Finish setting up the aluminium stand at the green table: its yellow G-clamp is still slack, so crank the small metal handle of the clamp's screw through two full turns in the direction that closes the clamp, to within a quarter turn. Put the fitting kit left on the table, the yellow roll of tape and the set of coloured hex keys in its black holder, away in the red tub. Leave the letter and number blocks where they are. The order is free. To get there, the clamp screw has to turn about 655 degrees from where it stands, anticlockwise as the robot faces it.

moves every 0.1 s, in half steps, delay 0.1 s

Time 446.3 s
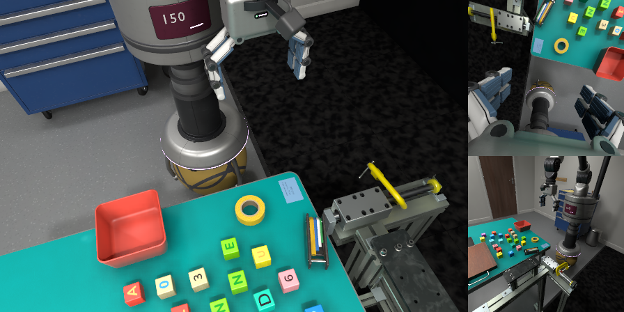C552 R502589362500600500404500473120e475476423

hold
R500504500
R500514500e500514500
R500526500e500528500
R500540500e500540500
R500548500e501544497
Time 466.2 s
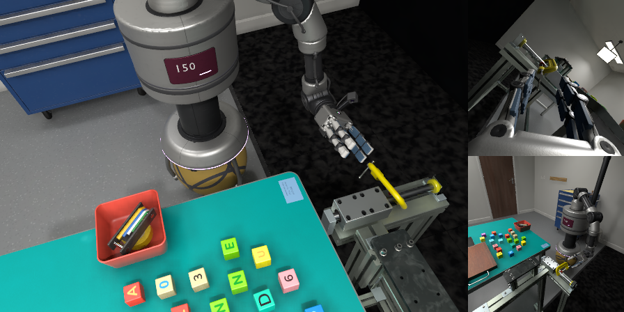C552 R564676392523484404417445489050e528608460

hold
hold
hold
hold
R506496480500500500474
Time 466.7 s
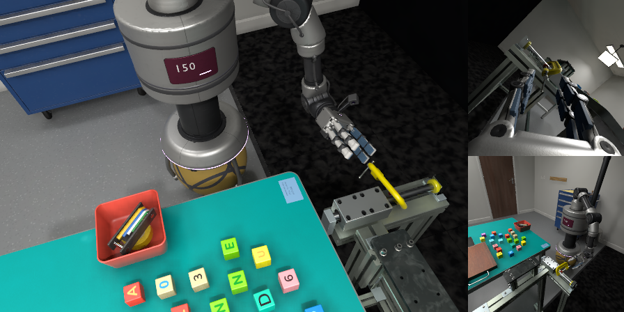C552 R566677392527483405419443488050e527609459

R513494459498500501500
R515492451
R512494458
R510494470
R506498482500500507485
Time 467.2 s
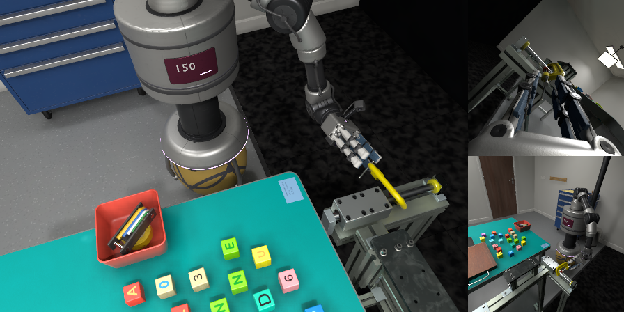C552 R568676383526482405419443488027e525610454

R502498492491506538500
R500500496480514571500
R499500498473518594500
R499500498470520605500
R497500499471520609500
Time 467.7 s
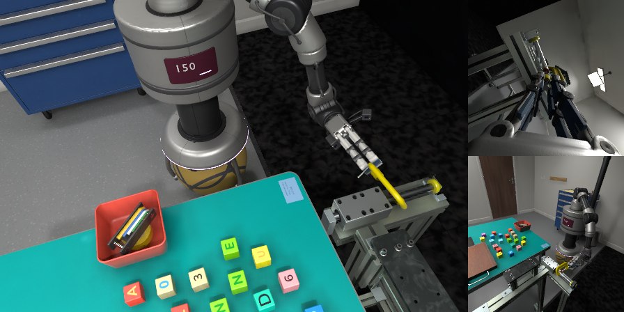C552 R569676381527482405450413502014e524610453

R497498499469522610500
R497498499469522610500
R497496499467520611500
R497496499467520611500
R497494499468520609500
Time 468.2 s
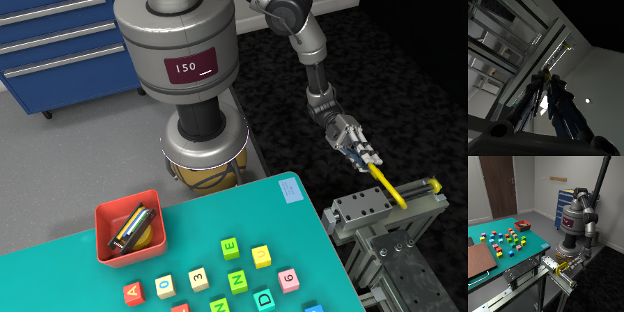C552 R569676381527483405546416528014e524610453

R500494500467522611500
R500496500468520609500
R501496502467520611500
R503496501467520611500
R503498501469520610500
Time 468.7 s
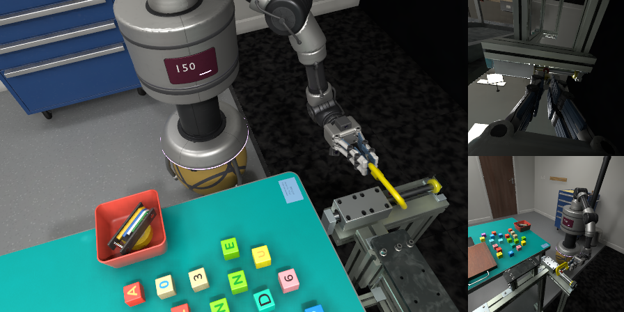C552 R569676380527483405595491528014e524610453

R503498501469520610500
R503500501469518610500
R503500501469518610500
R503500501470520612500
R503500501469520610500
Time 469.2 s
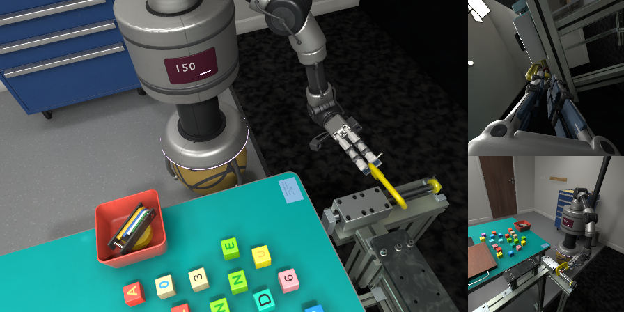C552 R569676380527483405560580502014e524610453

R503500501468520613500
R501500502470520612500
R500500500470520612500
R500500500470518608500
R500500500469518603500
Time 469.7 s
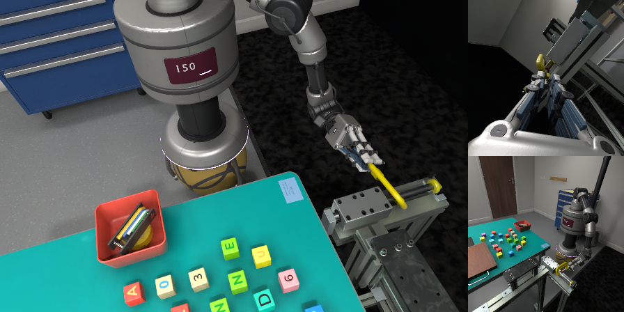C552 R569676380526483405455585472014e525610453

R501500502474516591500
R498500508483512557500
R495502519495504522540
R493506527500500504540
R492506529502500496540
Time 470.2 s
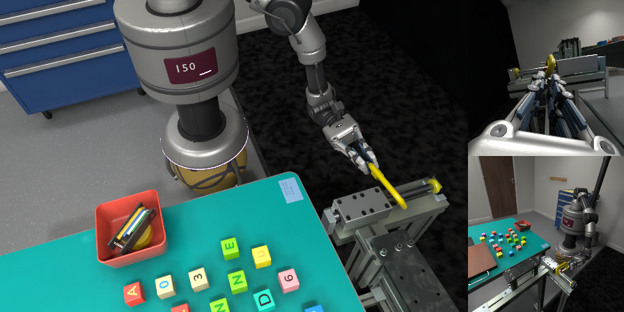C552 R569676381526482405412537469013e525610453

R494504518508496474537
R497502507514490447500
R500500500522486421500
R499500498527482402500
R500500500529480393500
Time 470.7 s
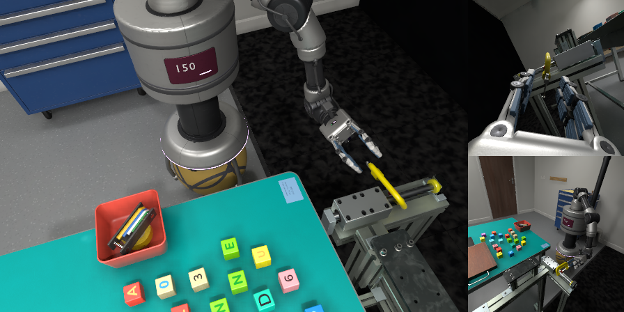C552 R568677386527483405432567469053e526610456

R500500500529480391500
R500500500531480390500
R500500500531480390500
R500500500532480391500
R500500500530480392500
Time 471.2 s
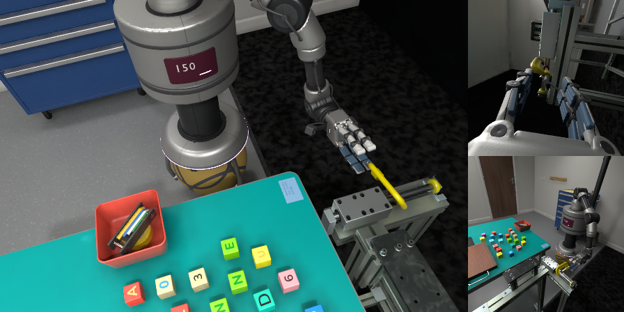C552 R568677386527483405525596489056e526610456

R500500500530480392500
R500500500529480391500
R500500500529480391500
R500500500531480390500
R500500500530480392500
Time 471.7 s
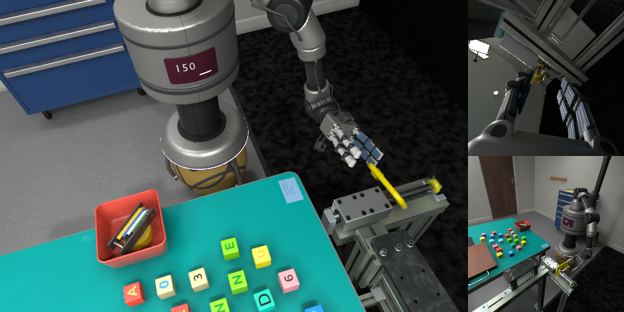C552 R568676386527482405593531521056e526610456

R500500500530480392500
R500500500530480392500
R500500500531480390500
R500500500531480390500
R500500500531480390500
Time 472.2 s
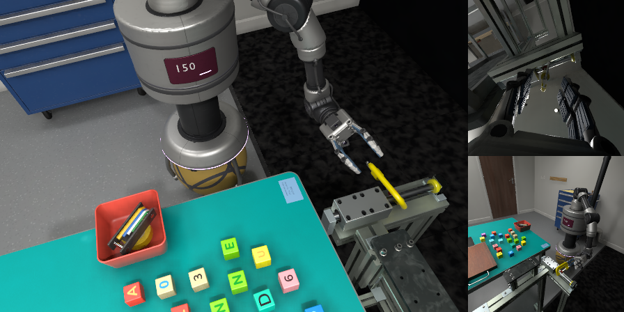C552 R568676386527483405570436532056e526610456

R500500500529480391500
R500500500530480392500
R500500500530480392500
R500498500531480390500
R500500500531480390500
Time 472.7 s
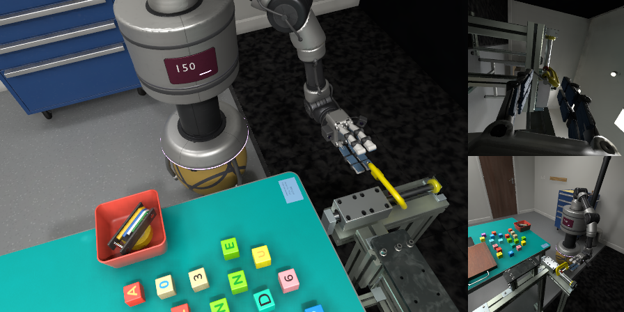C552 R568677386527482405477403512056e526610456

R500500500532480391500
R500500500532480391500
R500500500529480393500
R500500500525484410500
R500500500520488429500
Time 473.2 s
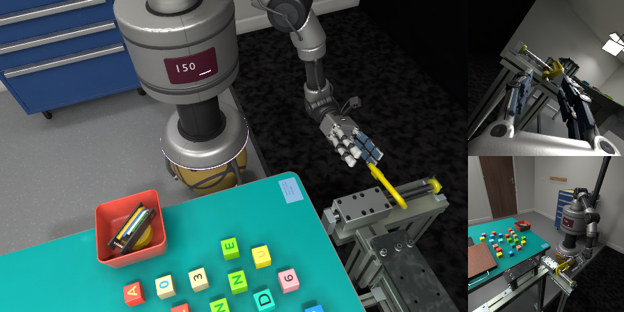C552 R568677386527482405408467480056e526610456

R500500500511492460500
hold
hold
hold
R503496486
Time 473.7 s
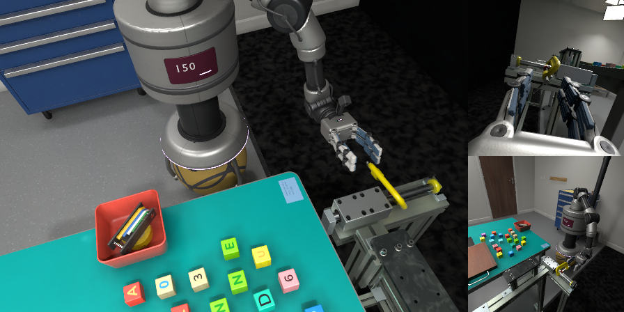C552 R568677386527482405404501473056e526610456

R506494475
R508494474
R506496482500502504460
R504498491494506525460
R502500496485510552460
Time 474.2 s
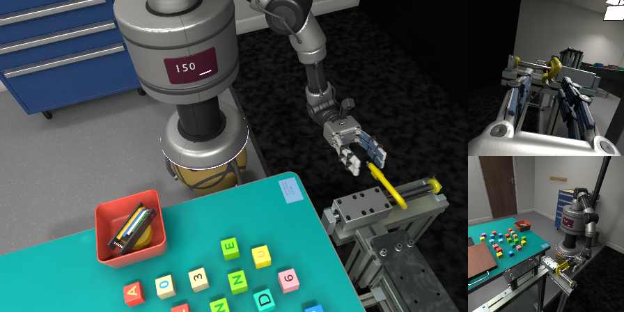C552 R569676381526483405404499473056e525610453

R500502500478514579461
R498500501473518598500
R495502499471520609500
R495500499469522610500
R497500499469522610500
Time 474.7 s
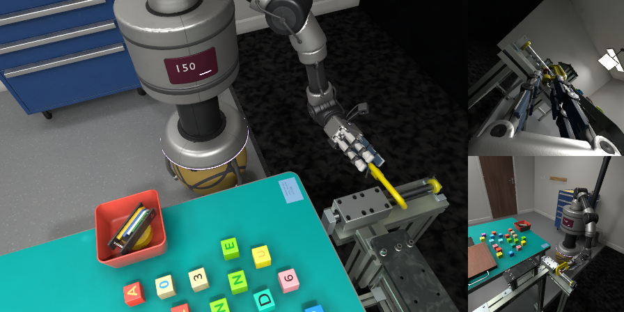C552 R569676381527483405427432491023e525610453

R498500501467522611500
R498500501469520610500
R498498501469520610500
R498498501469520610500
R498496501469520610500
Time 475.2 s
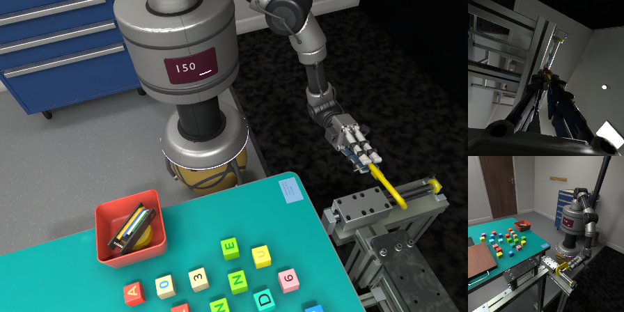C552 R569676381527483405518404522014e525610453

R500496500469520610500
R500496500468520609500
R503496501468520609500
R503498501469520610500
R503498501469520610500
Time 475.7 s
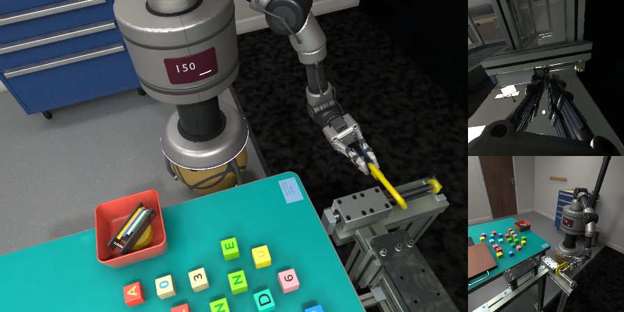C552 R569676381526483405591472530014e525610453

R503498501469518610500
R503500501469518610500
R503500501469518610500
R501500502469520610500
R501500502469520610500
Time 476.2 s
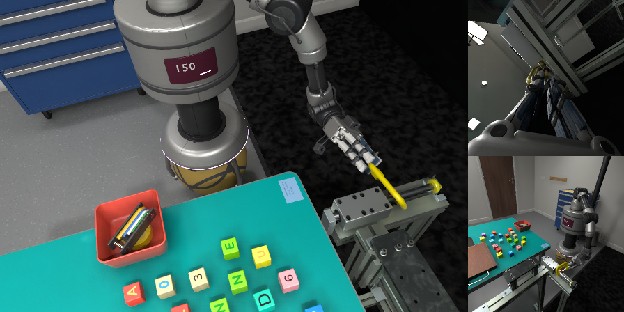C552 R569675381527483405580559511014e525610453

R500500500469520610500
R500500500469520610500
R500500500471520609500
R500500500471520609500
R500498500469520610500
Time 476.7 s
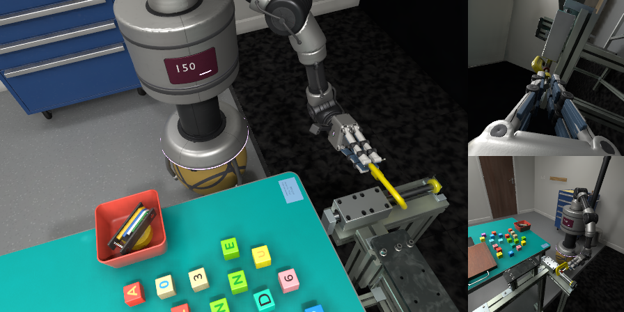C552 R569676381527483405493598480014e525610453

R500498500470520608500
R500498500475518593500
R501498502481512568500
R501498502489506540500
hold
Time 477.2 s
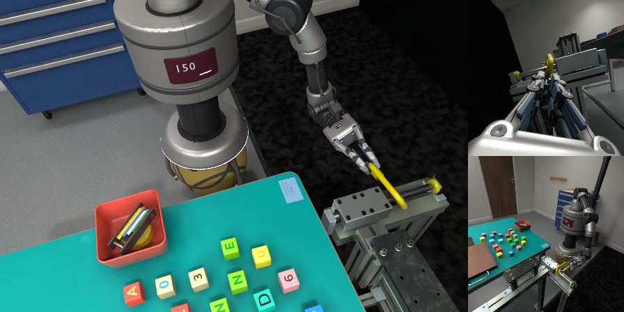C552 R569676381526483405415543469013e525610453

hold
hold
R497502511500500500540
R493506527500500500540
R486512553500500500540
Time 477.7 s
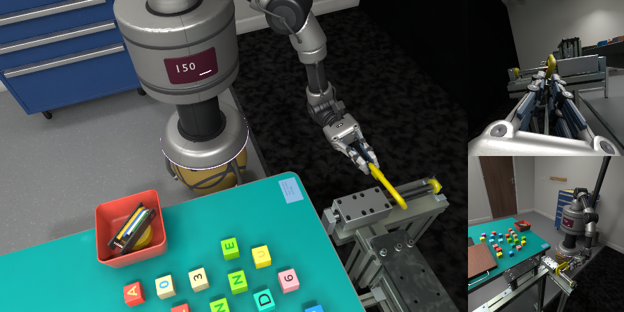C552 R569676381526483405412536469014e525610453

R479516574500500500540
R475516586500500500540
R475514586498500501540
R478512567498502501540
R485508544499502498540
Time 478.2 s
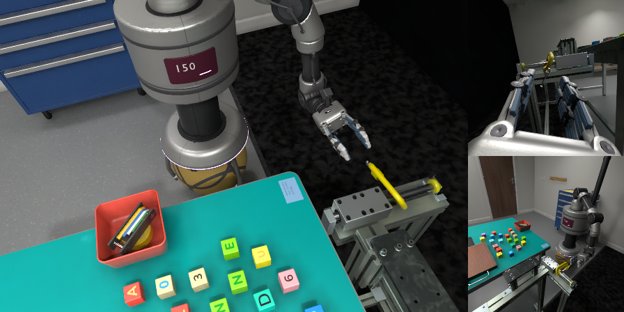C552 R564679400527483405412536468053e528610465

R494504520499500498540
R497502507500500500540
R498502501500500500540
R500500500
hold
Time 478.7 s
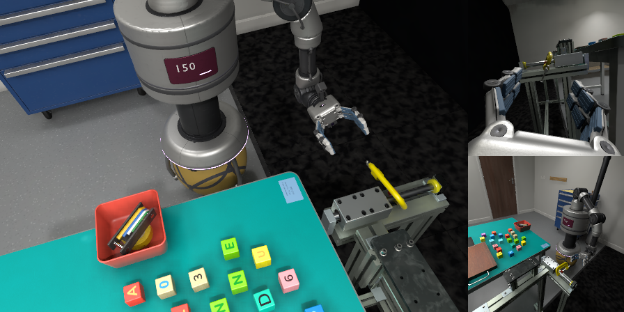C552 R562680406527483405412536469097e529611470

hold
hold
hold
hold
hold
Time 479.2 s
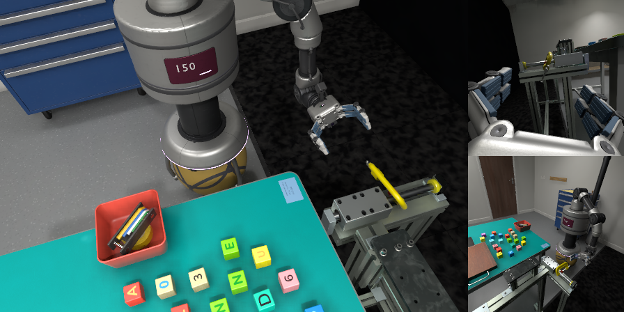C552 R562680406527482405412536469120e529611470

hold
hold
hold
hold
hold
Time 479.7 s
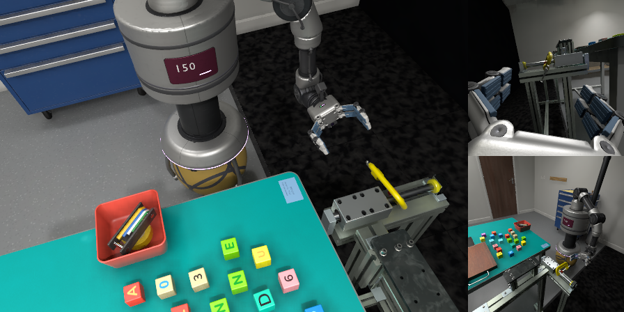C552 R562680406527482405412536469120e529611470

done
